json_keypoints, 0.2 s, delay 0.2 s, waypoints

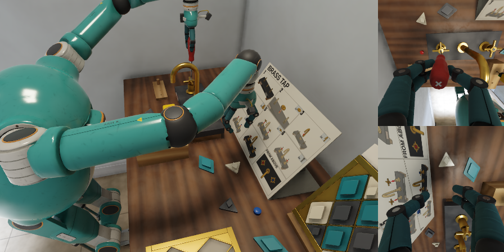R 633 -77 150, 0 0 -100, -100 -1 0, 44, tips 0 -31 146, 12 30 147, -12 30 147. L 554 308 287, -1 0 -100, -8 -100 0, 19, tips 0 18 145, 12 -19 146, -12 -17 146. Base. Camera 342 -656 692, 15 74 -65, 98 -21 -2
{"right": {"points": [632.8, -77.2, 270.4, 665.1, -76.7, 150.5, 600.7, -77.3, 150.4], "thumb": [0.0, -31.2, 145.8], "index": [11.5, 30.2, 146.6], "middle": [-11.5, 30.2, 146.9]}, "left": {"points": [554.9, 307.7, 406.7, 552.7, 288.8, 286.6, 555.8, 327.7, 286.7], "thumb": [0.0, 18.2, 145.0], "index": [11.5, -19.3, 146.4], "middle": [-11.5, -16.7, 146.4]}, "base": [0.0, 0.0, 0.000]}

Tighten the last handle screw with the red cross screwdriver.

{"right": {"points": [632.0, -76.8, 269.2, 663.6, -76.8, 149.1, 599.8, -77.0, 149.3], "thumb": [0.0, -31.1, 146.0], "index": [11.5, 29.8, 146.5], "middle": [-11.5, 29.9, 146.9]}, "left": {"points": [555.1, 308.6, 406.1, 563.0, 300.5, 286.0, 546.3, 317.5, 286.2], "thumb": [0.0, 8.6, 142.5], "index": [11.5, -8.6, 143.0], "middle": [-11.5, -13.0, 145.3]}, "base": [0.0, -0.1, 0.001]}
